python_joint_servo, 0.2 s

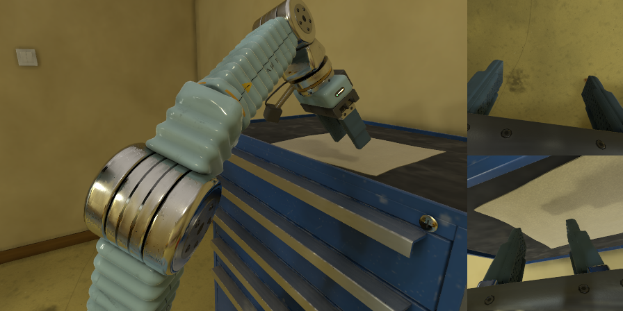R joints 33 -26 -15 70 -48 87 34, 43 -637 1011, -13 -63 -77, 98 -19 -1, 49. L joints -23 12 2 63 -20 113 18, 424 202 935, 0 0 -100, 0 100 0, 94. Torso joints 239. Camera -294 -200 1126, 83 -48 -29, -50 -87 0
right.servo_j([0.576, -0.452, -0.253, 1.214, -0.829, 1.511, 0.600])
right.gripper.move(0.049)
left.servo_j([-0.399, 0.201, 0.033, 1.094, -0.353, 1.976, 0.313])
left.gripper.move(0.094)
torso.move(0.239)

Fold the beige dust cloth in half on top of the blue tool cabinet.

right.servo_j([0.662, -0.478, -0.193, 1.205, -0.886, 1.575, 0.678])
right.gripper.move(0.039)
